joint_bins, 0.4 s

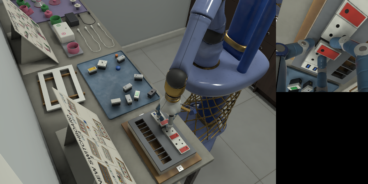R joints -27 30 4 107 -3 43 30, 447 226 77, 0 1 -100, 100 4 0, 31, tips 0 -22 146, 21 12 146, -21 12 146. Torso joints 523. Base. Camera 891 678 927, -36 -57 -74, -87 49 5

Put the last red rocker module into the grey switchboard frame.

128 127 128 128 128 129 128 63 128 126 129 128 128 128 127 129 128 128 128 128 128
